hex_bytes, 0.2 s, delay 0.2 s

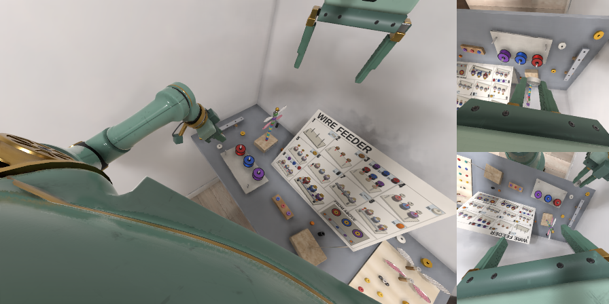R 205 167 312, 0 100 0, -89 0 45, 110. L -29 424 344, 47 86 21, -40 0 92, 26. Base. Head 27 57. Camera 642, 0 84 54, 100 0 0

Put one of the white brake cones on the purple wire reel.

8008008008008008000007DB66A9A28097137FEFF4800800800800800
